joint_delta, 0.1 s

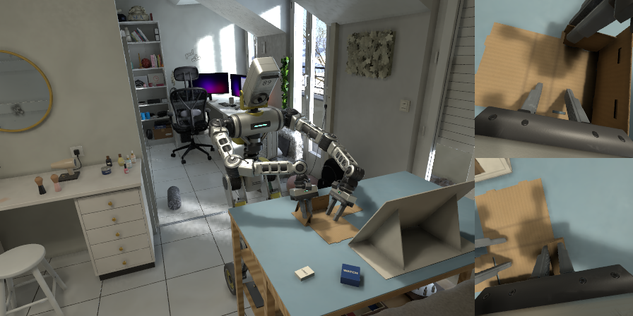R joints 68 9 -74 69 -132 84 61, 571 -25 41, 34 -3 -94, -7 -100 1, 16. L joints 71 14 -72 36 -83 75 -80, 593 89 18, -3 -49 -87, -100 8 -1, 44. Torso joints 421. Base. Camera 1468 -689 724, -87 35 -35, 39 92 -6

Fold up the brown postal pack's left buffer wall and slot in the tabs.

R493486495478496483500484 L492489497477497496487501 T499 B500500500
